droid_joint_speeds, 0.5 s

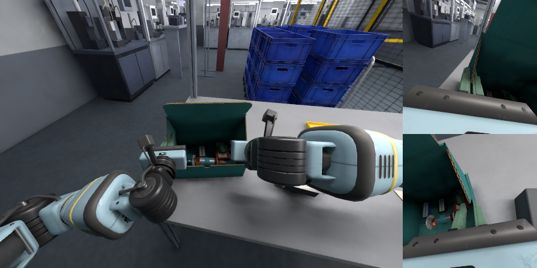R joints 115 39 -82 133 -141 97 -90, 517 -131 116, 74 -1 -67, -3 -100 -3, 17. L joints 84 28 -71 131 -21 -97 72, 544 101 135, 99 5 -15, 5 -100 2, 2. Torso joints 325. Base. Head 0 41. Camera 223 0 433, 75 0 -66, 0 -100 0

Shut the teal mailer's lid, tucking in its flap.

[0.14, 0.55, 0.35, -0.38, 1.19, -0.36, -0.83, 0.91, 0.00, 0.00, 0.00, 0.00, 0.00, 0.00, 0.00, 1.00, 0.000, 0.000, 0.000, 0.000, 0.00, 0.00]
